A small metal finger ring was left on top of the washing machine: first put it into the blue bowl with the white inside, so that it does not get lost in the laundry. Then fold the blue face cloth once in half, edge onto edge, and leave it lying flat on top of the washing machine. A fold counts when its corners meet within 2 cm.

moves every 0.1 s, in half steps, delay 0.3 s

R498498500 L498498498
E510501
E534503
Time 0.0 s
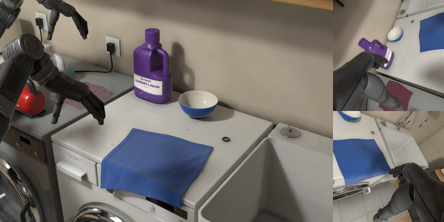C529 R441632483500600500599500517096t515488623i521606624m504606625r487607622l472604602e405611405 L414612587500600500401500483096t515512623i521394624m504394625r487393622l472396602e344605633

R498498498 L498498500 E568506
E598509
E617511
E620512
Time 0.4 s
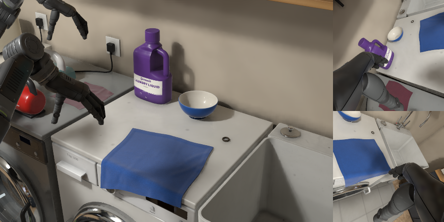C529 R441632483499600500599501517096t515488623i521606624m504606625r487607622l472604602e405611405 L414612587500600500401500483096t515512623i521394624m504394625r487393622l472396602e344605633

E606510
E575507
hold
hold
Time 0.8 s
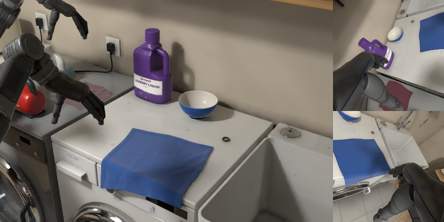C529 R441632483500600500599500517096t515488623i521606624m504606625r487607622l472604602e405611405 L414612587500600500401500483096t515512623i521394624m504394625r487393622l472396602e344605633

hold
hold
hold
hold
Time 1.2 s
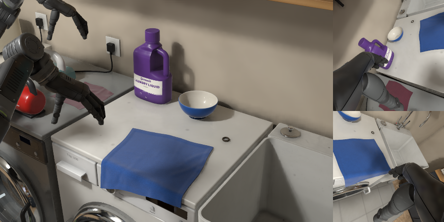C529 R441632483500600500599500517096t515488623i521606624m504606625r487607622l472604602e405611405 L414612587500600500401500483096t515512623i521394624m504394625r487393622l472396602e344605633

hold
E491498
E467492
E435484
E406477
E391473
E395474
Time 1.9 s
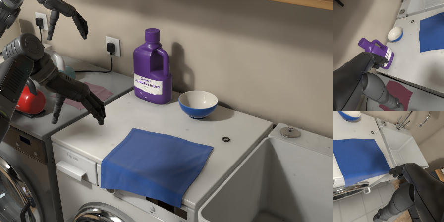C529 R441632483500600500599500517096t515488623i521606624m504606625r487607622l472604602e405611405 L414612587500600500401500483096t515512623i521394624m504394625r487393622l472396602e344605633

E419480
hold
hold
hold
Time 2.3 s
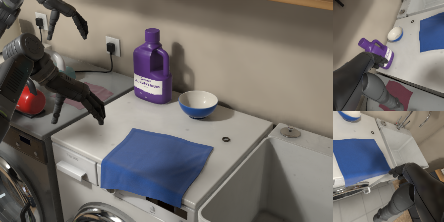C529 R441632483500600500599500517096t515488623i521606624m504606625r487607622l472604602e405611405 L414612587500600500401500483096t515512623i521394624m504394625r487393622l472396602e344605633

hold
hold
hold
hold
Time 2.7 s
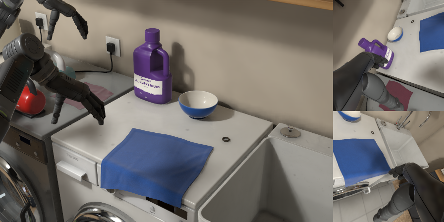C529 R441632483500600500599500517096t515488623i521606624m504606625r487607622l472604602e405611405 L414612587500600500401500483096t515512623i521394624m504394625r487393622l472396602e344605633

Lt516510496i501492497m500487497r499486495l497494496
Lt515518492m500485496r498485494l496496497
Lt515519490i501493497m501485495r497485493l495496497
Lt516513491i501493497m501485494r497486492l496496497
Lt516508492i501493496m500485492r498486491l497496497
Lt516504493i501493496m500486492r498487490l498496497
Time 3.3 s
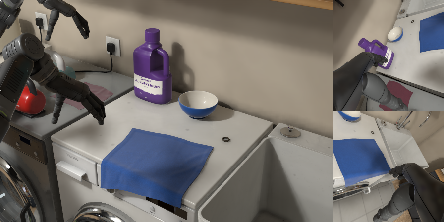C529 R441632483500600500599500517096t515488623i521606624m504606625r487607622l472604602e405611405 L414612587500600500401500483096t527520620i522390622m504384623r487382618l470393600e344605633

Lt516504492i501492495m500488492r499488489l499496497
Lt513501494r499489490
Lt510500496m500494497l499496497
Lt510499495m500496498l499496497
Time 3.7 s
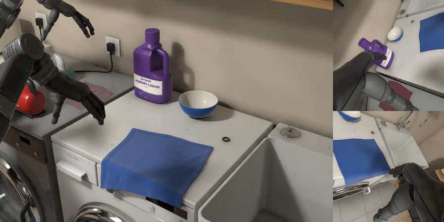C529 R441632483500600500599500517096t515488623i521606624m504606625r487607622l472604602e405611405 L414612587500600500401500483096t545531611i523382618m504366615r484366608l467392600e344605633

Lt509499496m500496498r500499499l499496496
Lt510498495m500496497r500499498l499496496
Lt508499497m500496497l499496496
Lt508498496m500496497r500498497
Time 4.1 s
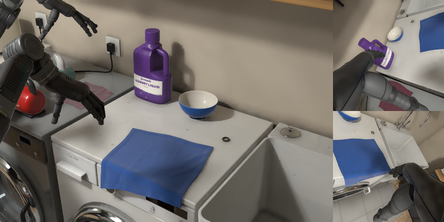C529 R441632483500600500599500517096t515488623i521606624m504606625r487607622l472604602e405611405 L414612587500600500401500483096t560532605i523376615m505356609r482355598l466388597e344605633

Lt508499495m500497498r499496495
L497496497t511501491m500497498l498496496
Lm500497498
L497496497t509499492m500497497r500500499
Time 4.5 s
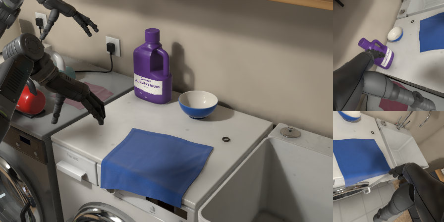C529 R441632483500600500599500517096t515488623i521606624m504606625r487607622l472604602e405611405 L414612587500600500401500483096t572527602i523376615m505352606r483356599l465386595e344605633

Lt511500488m500498498r500501501l499496496
Lt510500488r500502502l499496496
Lt508499492r500502503
L505502497500500498500t507497493l499496496
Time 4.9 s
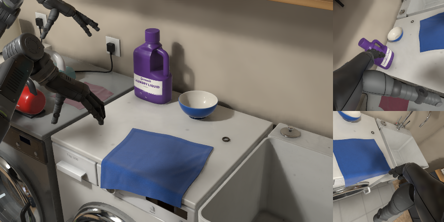C529 R441632483500600500599500517096t515488623i521606624m504606625r487607622l472604602e405611405 L413612587500600500401500483096t584523595i523376615m505347603r482352594l464384594e344605633

L521512491t507498492l499496496
L543526484501502494500t509497489l499497496
L566538478500504492500t507497491l498497496
L581548473501504490500t508496489r500500499l498497496
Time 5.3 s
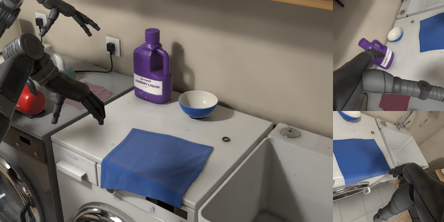C529 R441632483500600500599500517096t515488623i521606624m504606625r487607622l472604602e405611405 L414612587500600500401500483096t596522583i523376615m505346602r482354597l464381591e345605633

L586550471501502490500t508496487e545506487
L587552469501502488500t507496488r500500499l499497496e548506483
L587550469501504488500t507495486l499497496e550508482
L589552469501504488500t506494485l499497496e555512479
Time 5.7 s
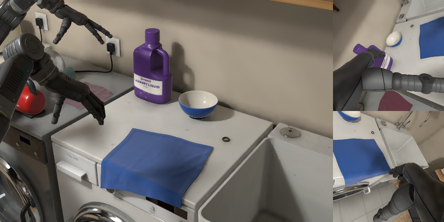C529 R441632483500600500599500517096t515488623i521606624m504606625r487607622l472604602e405611405 L427620583505600500401505485096t605518571i523376615m505346602r482355598l462379588e352606631

L588552471501504488500t506494485l499497496e555514477
L588552471501504488500t505494487e556518475
L588552471501504488500t503495490l500500499e557518471
L588552471501502488500t503494486e556520469
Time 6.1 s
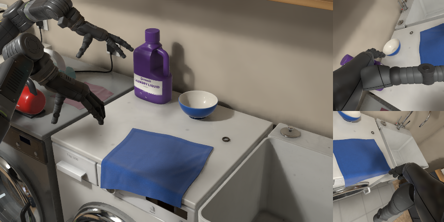C529 R441632483500600500599500517096t515488623i521606624m504606625r487607622l472604602e405611405 L446631576512599501402512487096t615511554i523376615m505346602r482355597l461376585e362607627

L588552471502502486500l501501502e556524467
L588552471501504488500l501501502e557528463
L588550471501504488500e558530459
L590552472501504488500t500499499e557536455
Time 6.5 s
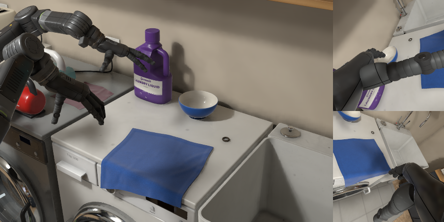C529 R441632483500600500599500517096t515488623i521606624m504606625r487607622l472604602e405611405 L465642570519598501402519490096t620503539i523376615m505346602r482355597l461375583e374611621

L590550472500504485500l499500499e559536449
L588552473502502486500e556536444
L588550473501502488500l499498498
L590550472501504488500l499497496
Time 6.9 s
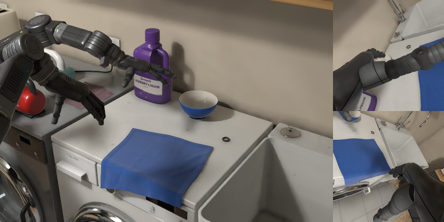C529 R441632483500600500599500517096t515488623i521606624m504606625r487607622l472604602e405611405 L484653563526596501404526493096t622500532i523376615m505346602r482355597l462376585e386617612

L589550473500504485500
L585548474500502485500l500500501
L581546475501502488500
L565536480501502490500l501501501
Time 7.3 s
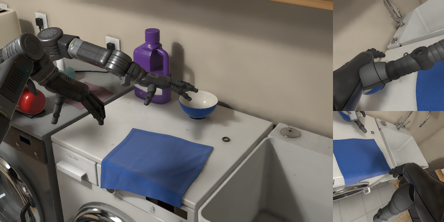C529 R441632483500600500599500517096t515488623i521606624m504606625r487607622l472604602e405611405 L503665557533594501406533496096t622499531i523376615m505346602r482355597l461375584e397625599

L545524487l500499498
L524510496501500494500
Ll499497496
L499498504
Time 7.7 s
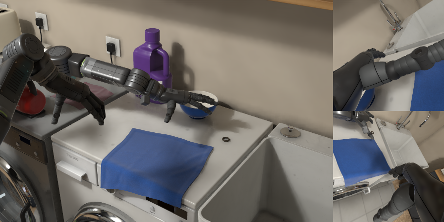C529 R441632482500600500599500517096t515488623i521606624m504606625r487607622l472604602e405611405 L520675551540592501408540498096t622499531i523376615m505346602r482355597l461377585e405636583

hold
hold
hold
hold
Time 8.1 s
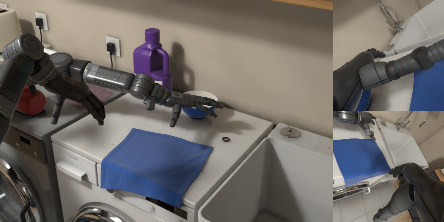C529 R441632482500600500599500517096t515488623i521606624m504606625r487607622l472604602e405611405 L523676551542591501409542499096t622499531i523376615m505346602r482355597l461376584e406639577

hold
L495496503
hold
L497496503
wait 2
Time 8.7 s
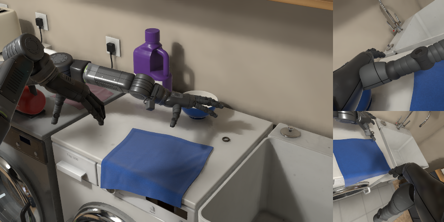C529 R441632482499600500599501517096t515488623i521606624m504606625r487607622l472604602e405611405 L523676551542591501409542499096t622499531i523376615m505346602r482355597l461375583e406639577

hold
Le501486494
Le501474490
Le502474486
Le500476485
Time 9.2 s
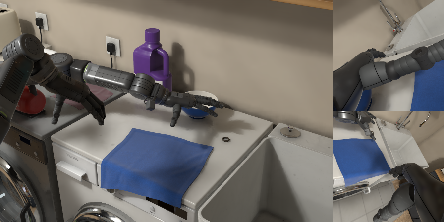C529 R441632482499600500599501517096t515488623i521606624m504606625r487607622l472604602e405611405 L523676551542591501409542499096t622499531i523376615m505346602r482355597l461375583e406639577

Le500478484
L496498501e500480484
Le501482482
Le499482479
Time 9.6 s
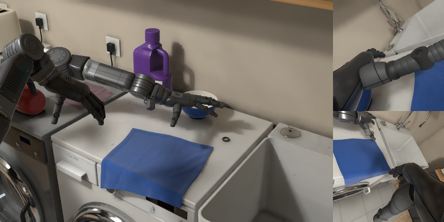C529 R441632482500600500599500517096t515488623i521606624m504606625r487607622l472604602e405611405 L523676551542591501409542499096t622499531i523376615m505346602r482355597l461375583e406633575

Le499484479
Le499486479
hold
hold
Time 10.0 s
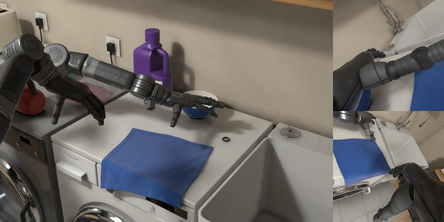C529 R441632482500600500599500517096t515488623i521606624m504606625r487607622l472604602e405611405 L523676551542591501409542499096t622499531i523376615m505346602r482355597l461375583e406628572

hold
L495496503
R496494501 L495494503
Re505510503 L496494501e501498504
Re510518509 Le502498509
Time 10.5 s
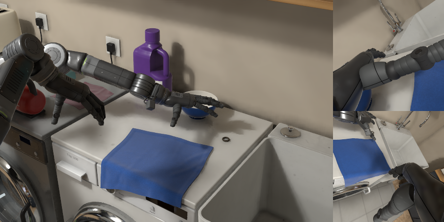C529 R441632482499600500599501517096t515488623i521606624m504606625r487607622l472604602e405611405 L523676551542591501409542499096t622499531i523376615m505346602r482355597l461375583e406626569

Re514524510 Le503500511
Re512522511 Le503498513
Re512524511 L496494501e501502511
R496498501e512522509 L494498500e503506511
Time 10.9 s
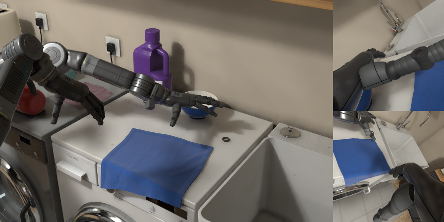C529 R441632482499600500599501517096t515488623i521606624m504606625r487607622l472604602e406613405 L523676551542591501409542499096t622499531i523376615m505346602r482355597l461375583e406625570

R497498503e510516509 L496496501e502506509
hold
hold
hold
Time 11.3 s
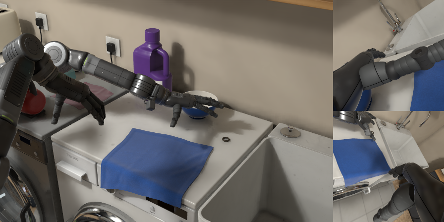C529 R441632482499600500599501517096t515488623i521606624m504606625r487607622l472604602e408618407 L523676551542591501409542499096t622499531i523376615m505346602r482355597l461375583e407625573

L496500501
hold
hold
R498496501 L496496501
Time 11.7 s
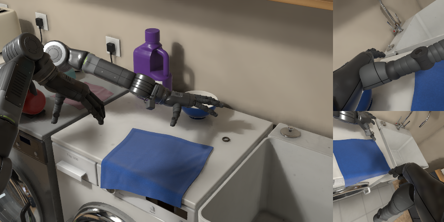C529 R441632483500600500599500517096t515488623i521606624m504606625r487607622l472604602e409619408 L523676551542591501409542499096t622499531i523376615m505346602r482355597l461375583e407625573

R496494501e503506503 L496494501e501504502
R496494501e507512506 L495494503e502506507
Re512520511 Le504510509
Re513522512 Le501510511
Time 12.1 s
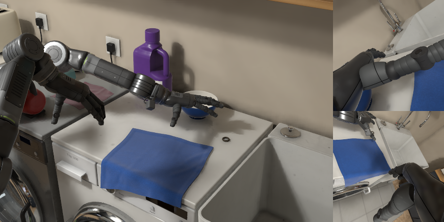C529 R441632483500600500599500517096t515488623i521606624m504606625r487607622l472604602e409619408 L523676551542591501409542499096t622499531i523376615m505346602r482355597l461375583e407625573

R498498501e513524514 L498498501e503514511
R498498501e512520511 Le504512509
Re510516509 L496502501e504514507
L496494501
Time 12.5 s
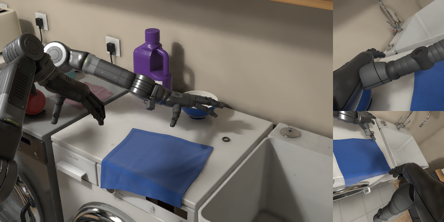C529 R441632482499600500599501517096t515488623i521606624m504606625r487607622l472604602e410622410 L523676551542591501409542499096t622499531i523376615m505346602r482355597l461375583e407626575

hold
hold
hold
hold
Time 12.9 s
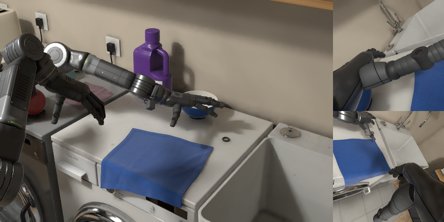C529 R441632482500600500599500517096t515488623i521606624m504606625r487607622l472604602e412625411 L523676551542591501409542499096t622499531i523376615m505346602r482355597l461375583e407627576

L500502500
L509518498
Re502502500 L520538495498500501500e525554498
L529556493e533580498
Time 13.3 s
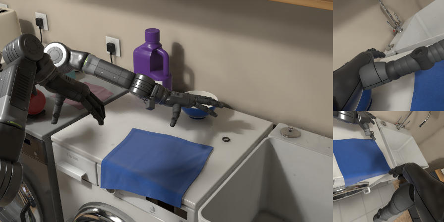C529 R441632482500600500599500517096t515488623i521606624m504606625r487607622l472604602e412625411 L523676551542591501409542499096t622499531i523376615m505346602r482355597l461375583e407627576

L534562496500500502500e535594492
L530554495e529588483
L523542498500500500500e522574479
L510518501
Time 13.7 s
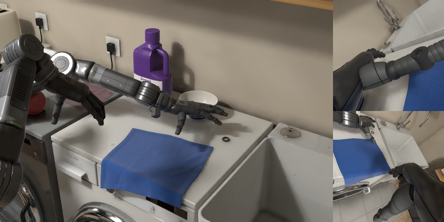C529 R441632482500600500599500517096t515488623i521606624m504606625r487607622l472604602e412625411 L528685550541591500409541498096t622499531i523376615m505346602r482355597l461375583e411636576

hold
hold
hold
hold
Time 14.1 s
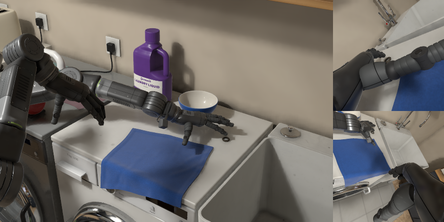C529 R441632482500600500599500517096t515488623i521606624m504606625r487607622l472604602e412625411 L533693549540592500409540499096t622499531i523376615m505346602r482355597l461375583e416650573

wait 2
L494498500
hold
L496498501
hold
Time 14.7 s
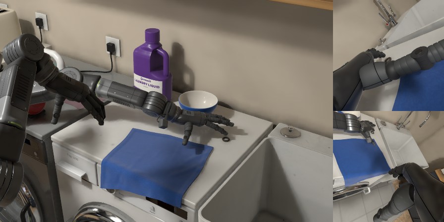C529 R441632482500600500599500517096t515488623i521606624m504606625r487607622l472604602e412625411 L533693549541591500409541498096t622499531i523376615m505346602r482355597l461375583e416650573

hold
hold
L497502497500492500500
L499506489500482500500e506522469
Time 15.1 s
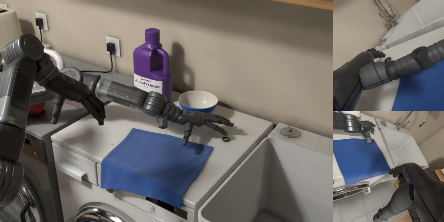C529 R441632482500600500599500517096t515488623i521606624m504606625r487607622l472604602e412625411 L533693549541591500409541498096t622499531i523376615m505346602r482355597l461375583e416650573

L500508484500474500500e510534453
L501510482500470500500
L499512487500478500500
L498510491500486500500
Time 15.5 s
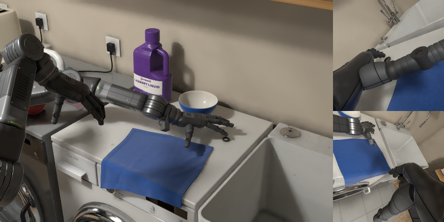C529 R441632482500600500599500517096t515488623i521606624m504606625r487607622l472604602e412625411 L533694547540591504409540491096t622499531i523376615m505346602r482355597l461375583e416651570

L498510501
L496512501
L495508503
hold
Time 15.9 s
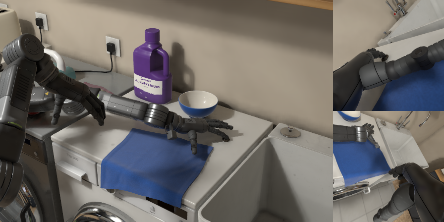C529 R441632482499600500599501517096t515488623i521606624m504606625r487607622l472604602e412625411 L534696545539592509411540478096t622499531i523376615m505346602r482355597l461375583e417657560

L494500500i500503502
Li499506504
hold
Li500506504
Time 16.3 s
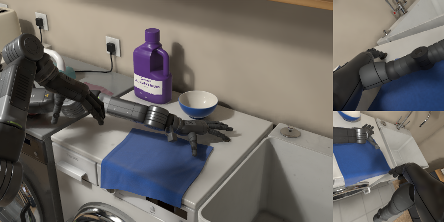C529 R441632482500600500599500517096t515488623i521606624m504606625r487607622l472604602e412625411 L534698545539591509411540478096t622499531i523375614m505346602r482355597l461375583e417659559

hold
L491502502i501505503
L485498502499494506500e499502504
L477496502497490512500i501502501e500500502
L471496501495488513500i501496497e499496504
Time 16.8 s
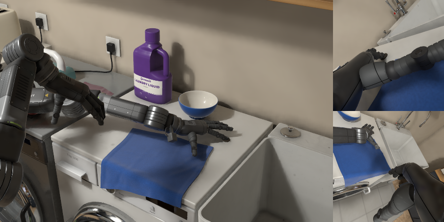C529 R441632482500600500599500517096t515488623i521606624m504606625r487607622l472604602e412625411 L534698545540591510411541478096t622499531i523376615m505346602r482355597l461375583e417658559

L467494500494486515500i500494496e497494503
L465492501494484515500i498494496
L463490501494482517500i497494495
L460482502494480517500i496496496e498494491
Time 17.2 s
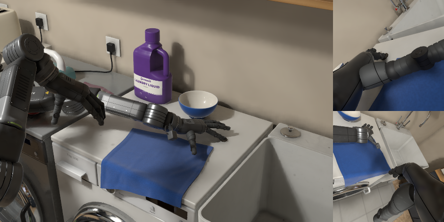C529 R441632482499600500599501517096t515488623i521606624m504606625r487607622l472604602e412625411 L531697545535593510411536472096t622499531i524377616m505346602r482355597l461375583e417657561

L456482501494478517500i498499499e499498489
L452484502491474518500i501501501e499498489
L450484502489470518500i502503502e500494485
L450484502489468518500i502503502
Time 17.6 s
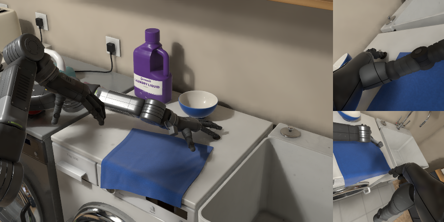C529 R441632482499600500599501517096t515488623i521606624m504606625r487607622l472604602e412625411 L524695545523597510412525460096t622499531i522372612m505346602r482355597l461375583e417654561

L448482503488468515500i501503502
L447484505488468515500i501505503
L448486509486466515500i501506504
L449490507488466513500i501506504
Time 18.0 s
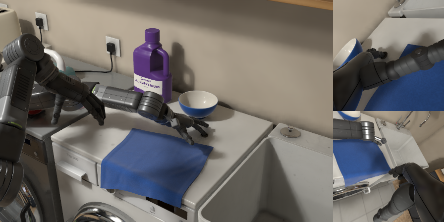C529 R441632482499600500599501517096t515488623i521606624m504606625r487607622l472604602e412625411 L514692545509599506420511441096t622499531i523374613m505346602r482355597l461375583e416652560

L450492510489466510500i499506504
L452496510494468507500i497507504
L454500509497470503500i495506503
L461502507498474501500i494502501
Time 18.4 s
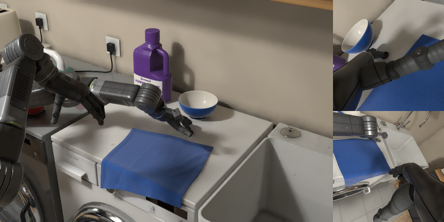C529 R441632482500600500599500517096t515488623i521606624m504606625r487607622l472604602e412625411 L504689545499600498436498423096t622499531i525376615m505346602r482355597l461375583e416649561

L469500507498480501500i495501500
L484490506497488503500i497500499
L493476502500496502500i502495496
L496464501502502500500i505494496
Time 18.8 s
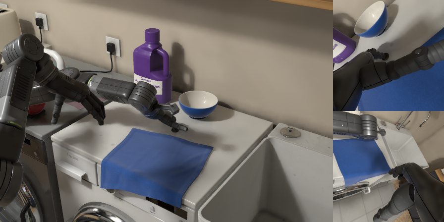C529 R441632482500600500599500517096t515488623i521606624m504606625r487607622l472604602e412625411 L495688547499600496454496411096t622499531i522378616m505346602r482355597l461375583e416647567

L493458502505504497500
L493460502507506498500i502497498
L493468502505504497500
L495482503502502499500
